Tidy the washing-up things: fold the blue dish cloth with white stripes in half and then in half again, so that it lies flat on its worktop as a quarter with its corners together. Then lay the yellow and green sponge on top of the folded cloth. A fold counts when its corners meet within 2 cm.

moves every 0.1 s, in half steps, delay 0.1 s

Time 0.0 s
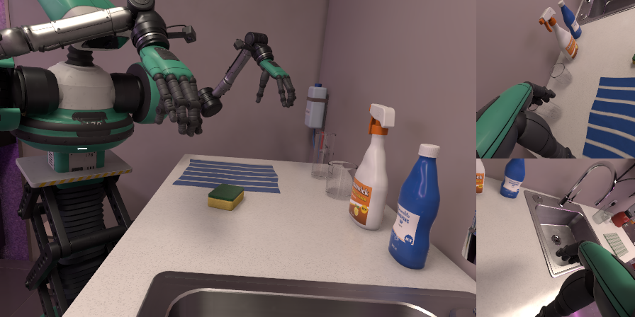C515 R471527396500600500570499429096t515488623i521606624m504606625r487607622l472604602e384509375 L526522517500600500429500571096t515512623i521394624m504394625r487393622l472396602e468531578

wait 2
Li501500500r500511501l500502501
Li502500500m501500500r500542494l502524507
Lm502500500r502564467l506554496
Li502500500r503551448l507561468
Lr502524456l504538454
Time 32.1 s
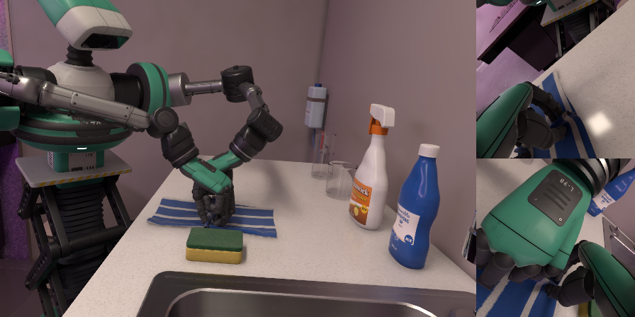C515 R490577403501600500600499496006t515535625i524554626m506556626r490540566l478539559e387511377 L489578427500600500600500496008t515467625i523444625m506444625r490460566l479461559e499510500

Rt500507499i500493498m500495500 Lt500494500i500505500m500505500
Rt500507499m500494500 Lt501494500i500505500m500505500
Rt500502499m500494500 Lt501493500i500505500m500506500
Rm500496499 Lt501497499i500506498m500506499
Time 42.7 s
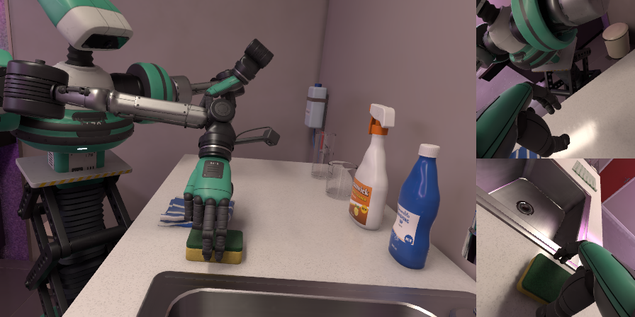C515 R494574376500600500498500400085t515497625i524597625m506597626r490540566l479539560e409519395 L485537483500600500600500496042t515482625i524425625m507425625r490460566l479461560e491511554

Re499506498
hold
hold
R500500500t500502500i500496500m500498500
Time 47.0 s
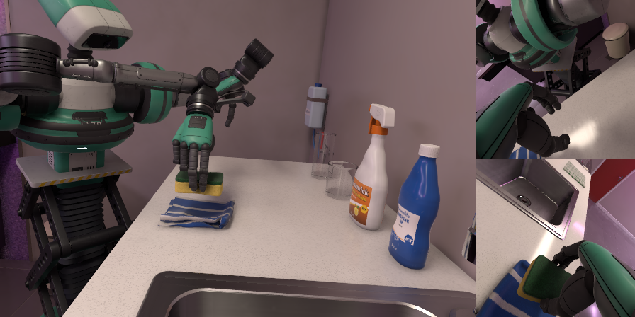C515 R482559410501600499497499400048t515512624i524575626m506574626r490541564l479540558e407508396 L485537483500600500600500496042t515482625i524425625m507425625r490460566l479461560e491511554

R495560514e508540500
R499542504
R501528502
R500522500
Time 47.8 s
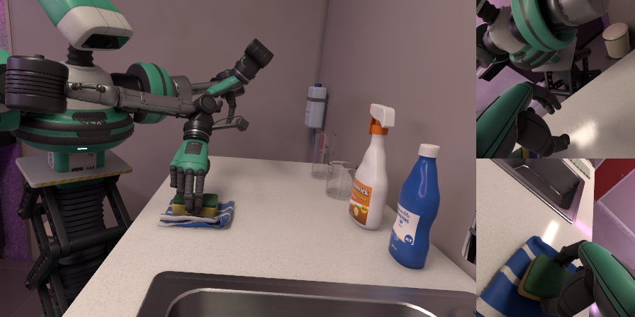C515 R480573415500600500496500400048t515512624i524575626m506574626r490540565l479539559e409515396 L485537483500600500600500496042t515482625i524425625m507425625r490460566l479461560e491512554

Rt500505500i500498499m500498499
Rt500501500i500503500m500503500
Rt500493500i500513500m500513500
Rt500488500i500518500m500519500r500500501l500500501
Rt501488500i500516499m500517499
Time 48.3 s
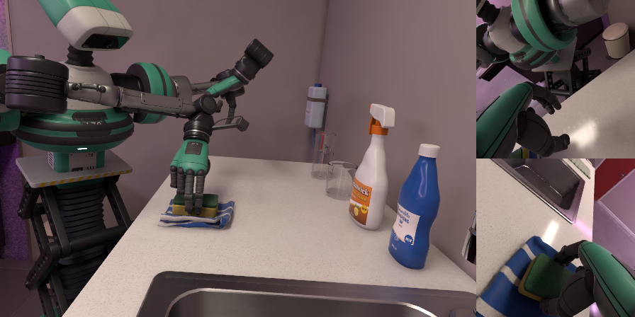C515 R480573415500600500496500400057t514509624i524581626m506580626r490540565l479539559e409516396 L485537483500600500600500496042t515482625i524425625m507425625r490460566l479461560e491512554

Ri500509499
Rt500497500m500503500
hold
Rt500501500
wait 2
R500498500
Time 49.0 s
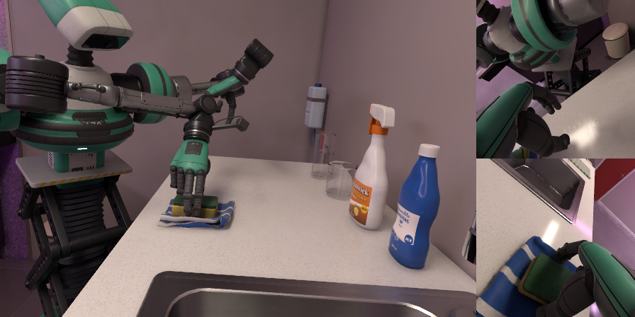C515 R480573415500600500497500400083t515498624i524596625m506596626r490540566l478539560e409515396 L485537483500600500600500496042t515482625i524425625m507425625r490460566l479461560e491512554

R500496500
R500492500
R498486501
R498470501
R498450501
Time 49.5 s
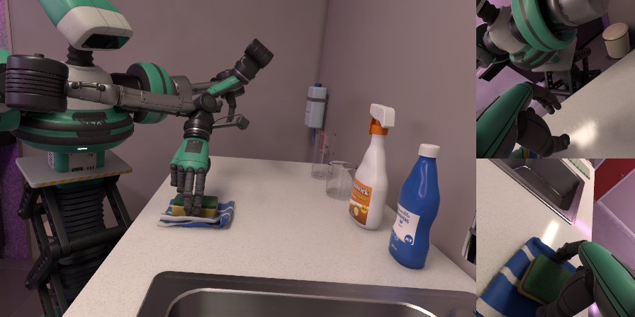C515 R480571415500600500497500400083t515498624i524596625m506596626r490540566l478539560e409514396 L485537483500600500600500496042t515482625i524425625m507425625r490460566l479461560e491512554

R496426499
R488408495e490446501
R467406486e468422488 Le500500500
R444414477e447406479
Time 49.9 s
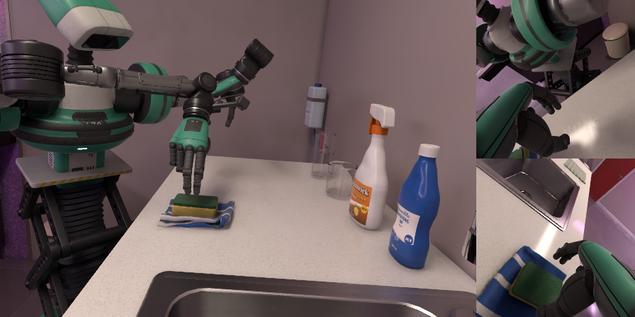C515 R479558415500600500497500400083t515498624i524596625m506596626r490540566l478539560e408508396 L485538483500600500600500496042t515482625i524425625m507425625r490460566l479461560e491512554

R424428470e427400474
R415440467e415404477
R415448469e413414484
R422454471e417428491
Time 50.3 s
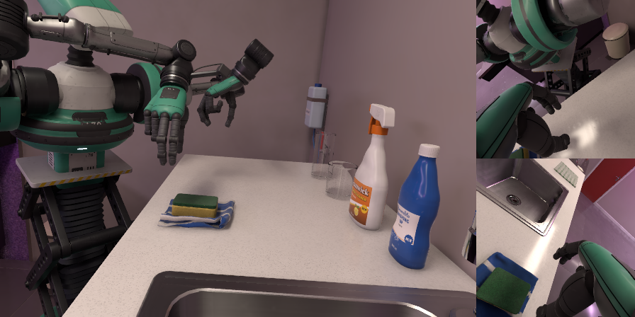C515 R466543410501600500497500400083t515498624i524596625m506596626r490540566l478539560e394488391 L485538483500600500600500496042t515482625i524425625m507425625r490460566l479461560e491512554

R440464477e432444499
R458476482501502502500e450458505
R477488492e474478505
Re490492503
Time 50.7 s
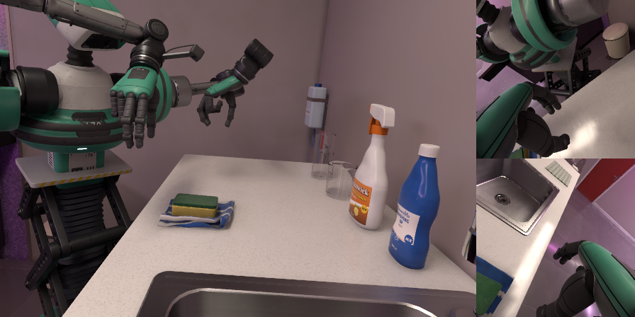C515 R452535405501600500496500400083t515498624i524596625m506596626r490540566l478539560e378475390 L485537483500600500600500496042t515482625i524425625m507425625r490460566l479461560e491512554

hold
hold
hold
hold
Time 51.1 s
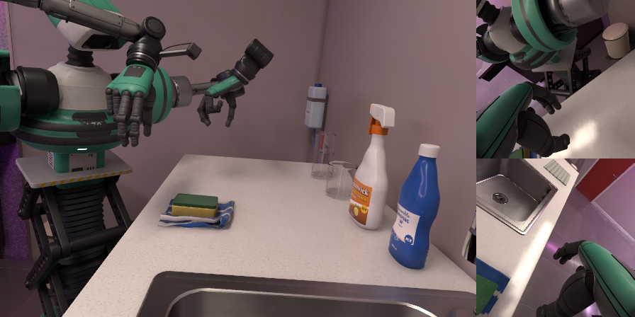C515 R452535405500600500496500400083t515498624i524596625m506596626r490540566l478539560e378475391 L485537483500600500600500496042t515482625i524425625m507425625r490460566l479461560e491512554

hold
hold
hold
hold
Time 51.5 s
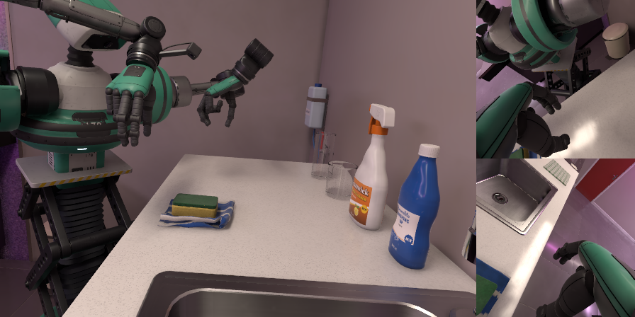C515 R452535405500600500496500400083t515498624i524596625m506596626r490540566l478539560e378475391 L485537483500600500600500496042t515482625i524425625m507425625r490460566l479461560e491512554

hold
hold
hold
hold
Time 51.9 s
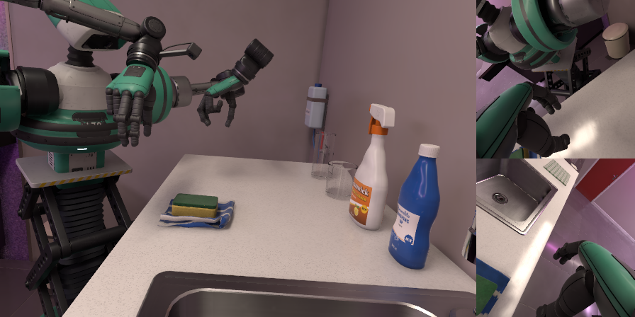C515 R452535405500600500496500400083t515498624i524596625m506596626r490540566l478539560e378475391 L485537483500600500600500496042t515482625i524425625m507425625r490460566l479461560e491512554

done
